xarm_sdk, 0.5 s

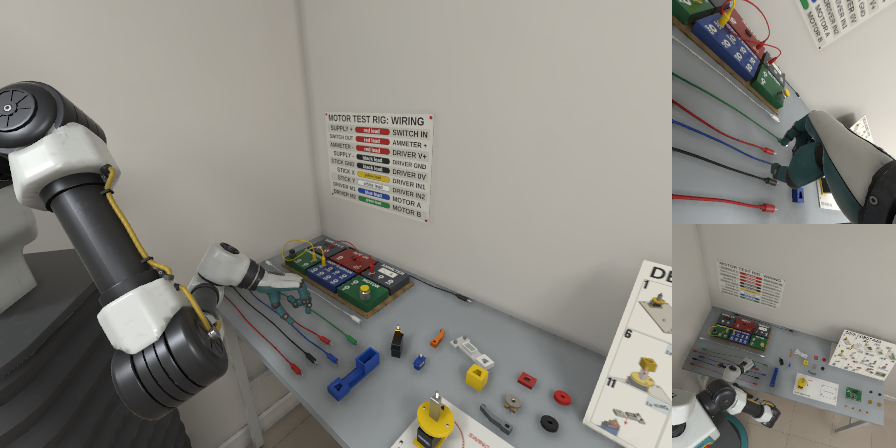R 165 -456 81, -22 -27 -94, 41 -90 17, 18, tips 15 24 124, 15 70 125, 6 43 74, -10 40 66, -21 39 59. Base. Camera -459 -511 580, 91 -7 -41, -11 -99 -7
arm.set_servo_cartesian([164.7, -456.4, 81.1, 169.8, 17.7, 21.2])
arm.set_gripper_position(156)
arm.move_thumb(14.7, 23.9, 124.2)
arm.move_index(15.3, 70.0, 125.2)
arm.move_middle(6.2, 43.2, 73.7)
arm.move_ring(-9.6, 39.8, 65.9)
arm.move_little(-21.4, 39.3, 59.3)
base.move(0.0, 0.0, 0.0)

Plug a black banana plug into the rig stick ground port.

arm.set_servo_cartesian([108.9, -469.9, 65.1, 178.9, 32.5, 34.5])
arm.set_gripper_position(154)
arm.move_thumb(14.4, 23.7, 124.3)
arm.move_index(14.8, 69.7, 125.1)
arm.move_middle(6.3, 43.5, 73.1)
arm.move_ring(-9.7, 39.8, 65.9)
arm.move_little(-21.2, 39.4, 59.1)
base.move(0.1, 0.0, 0.0)
